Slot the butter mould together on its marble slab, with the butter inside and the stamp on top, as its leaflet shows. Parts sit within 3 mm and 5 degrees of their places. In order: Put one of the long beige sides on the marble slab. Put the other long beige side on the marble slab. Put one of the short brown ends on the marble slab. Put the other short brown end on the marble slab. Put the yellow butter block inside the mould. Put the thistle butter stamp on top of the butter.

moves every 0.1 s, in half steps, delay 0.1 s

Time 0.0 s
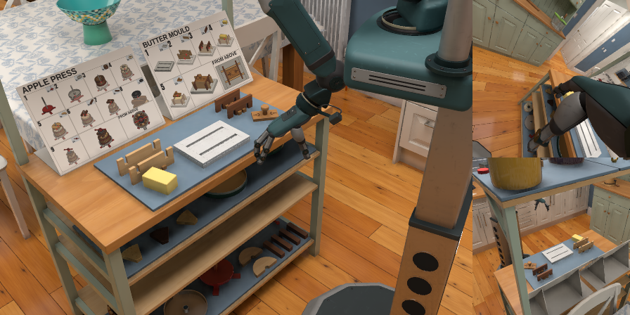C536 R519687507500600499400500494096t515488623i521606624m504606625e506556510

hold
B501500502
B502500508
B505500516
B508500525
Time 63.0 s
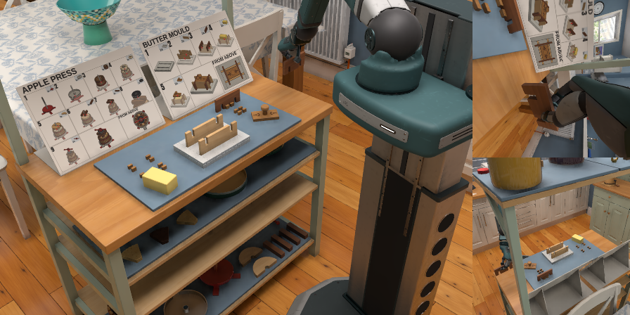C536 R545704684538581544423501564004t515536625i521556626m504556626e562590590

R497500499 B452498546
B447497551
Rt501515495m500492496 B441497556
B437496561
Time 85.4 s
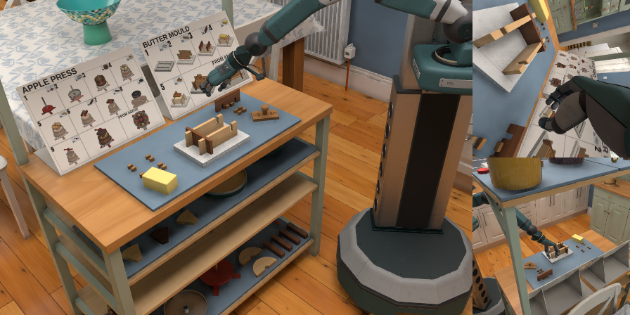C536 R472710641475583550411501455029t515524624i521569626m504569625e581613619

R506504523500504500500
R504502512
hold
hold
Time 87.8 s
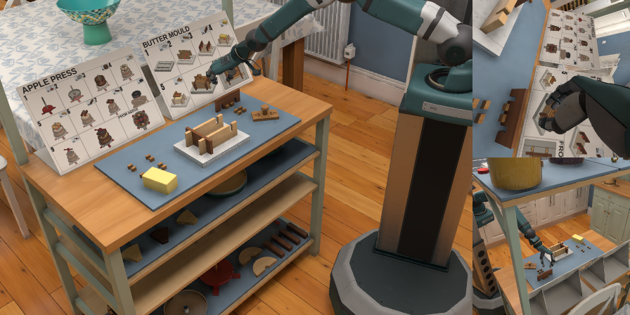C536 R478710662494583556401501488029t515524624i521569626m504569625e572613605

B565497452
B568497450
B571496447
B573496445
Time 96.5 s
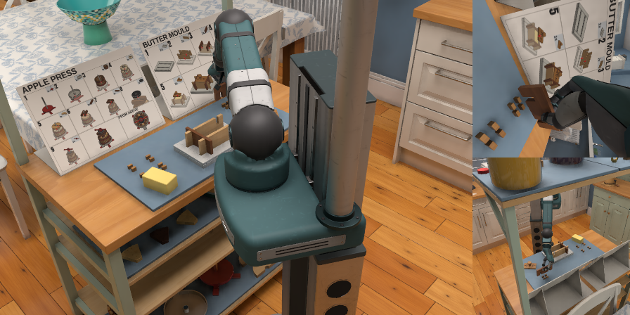C536 R482715665541583539431500572005t515534624i521554626m504555625e492620554

R500460500
R500464500
R500470500
R502474499
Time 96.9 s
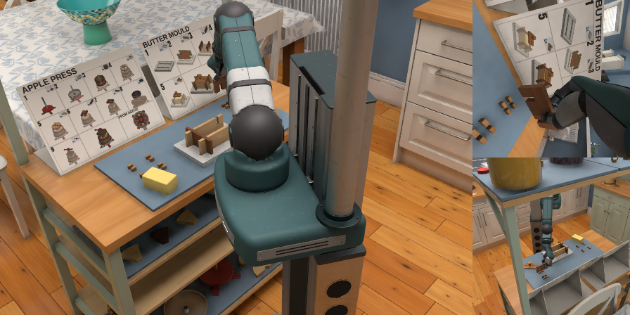C536 R482707665541583539431500572005t515534624i521554626m504555625e492615552

R502482499
R502488499
R500492500
R500496500
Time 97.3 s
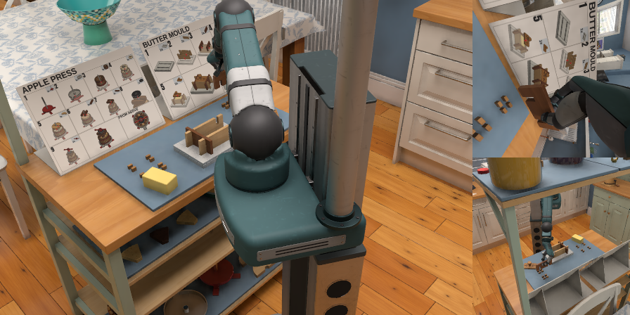C536 R482704664541583539431500572005t515534624i521554626m504555625e492612551

hold
hold
B498500501
B493500505
B485500511
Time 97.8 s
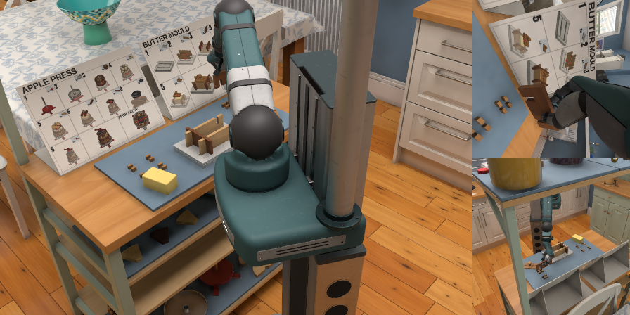C536 R482704664541583539431500572005t515534624i521554626m504555625e492612551

B477500516
B469499521
R500500500 B462499526
B455499530
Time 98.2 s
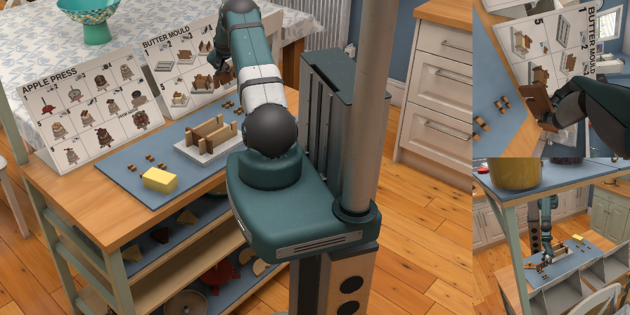C536 R482704665539583541428500569005t515534624i521554626m504555625e497612551

B449499534
B444498540
B439498545
R499500498 B435497547
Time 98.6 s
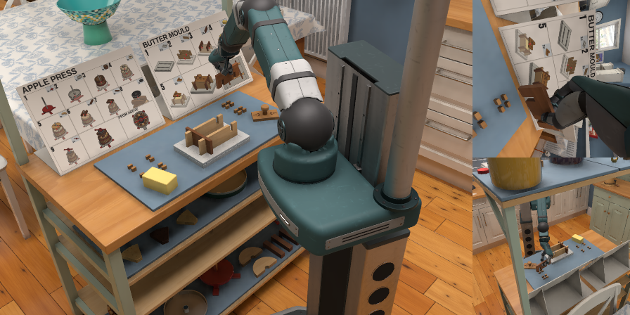C536 R483704666535583545421500561005t515534624i521554626m504555625e510612555

R500500500 B431497549
B428497551
Rt503515495i499486494m500496498 B427497552
B427496554
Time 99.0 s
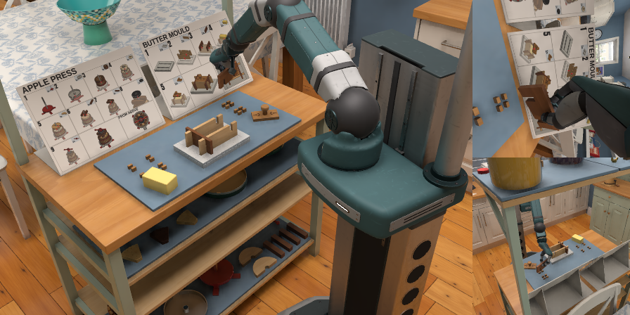C536 R483704667528583549413500549005t515534624i521554626m504555625e526612561

B427496554
B428496551
B429497549
B432497548
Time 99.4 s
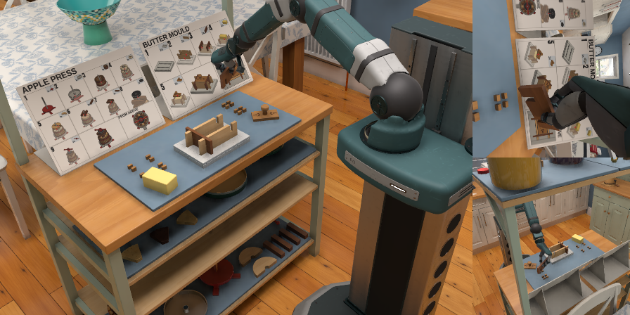C536 R483704668520583553406500535005t515534624i521554626m504555625e542612570

B436497546
B441497543
B446498538
B452498533
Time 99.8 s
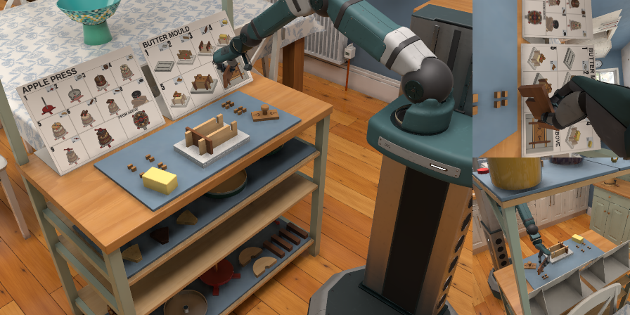C536 R483704669512583555402500521005t515534624i521554626m504555625e555612580

R500500500 B458498530
B465499525
B472499518
R501498502 B481499513
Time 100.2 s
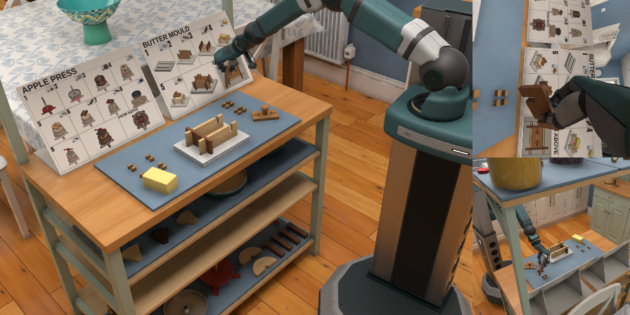C536 R484704670507583556401500512005t515534624i521554626m504555625e563612588

B488499508
B495499504
B494499507
B486499514
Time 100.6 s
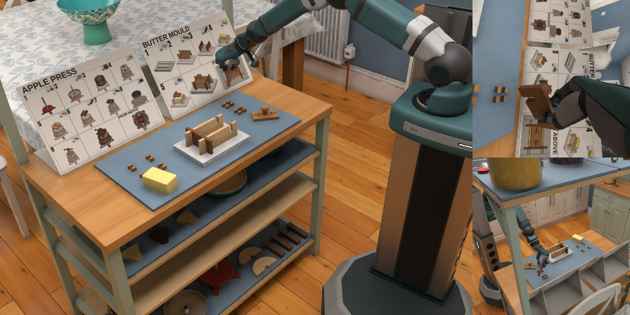C536 R485704672506583556401500510005t515534624i521554626m504555625e566612591

B475499520
B466499523
R501500502 B458499528
R499500498 B450498535
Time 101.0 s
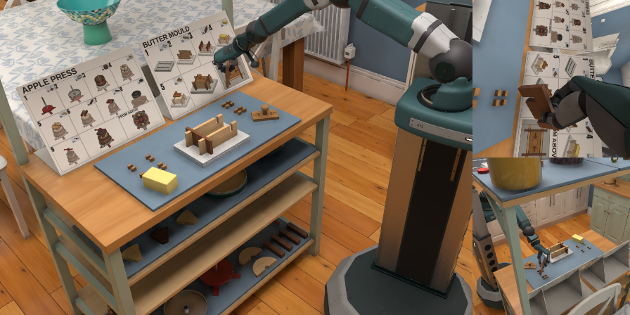C536 R483704670502583556400500504005t515534624i521554626m504555625e569612595

B444498541
R500500500 B438497545
B434497548
B431497550
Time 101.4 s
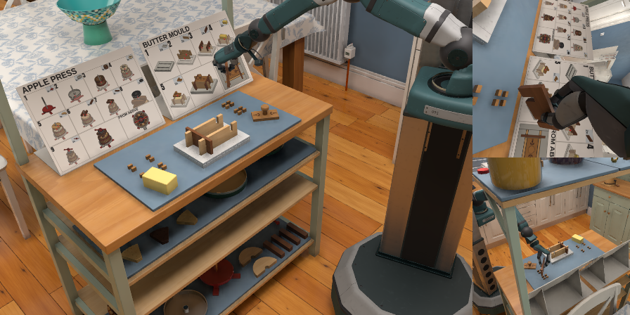C536 R482704669495583556400500492005t515534624i521554626m504555625e577612606

B429497552
R500500500i499486494m500497499 B430497553
B431497553
B432497551
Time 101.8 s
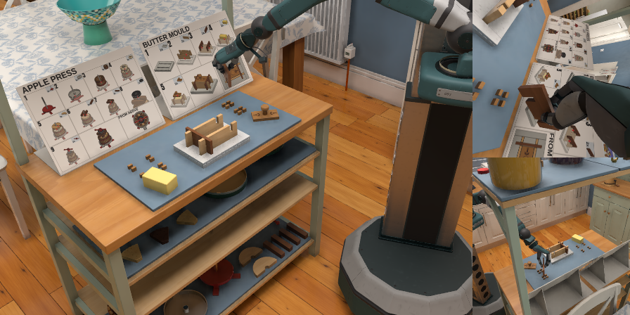C536 R481704670487583555403500476005t515534624i521554626m504555625e584612621

B436497548
B441498545
B447498540
B454498535
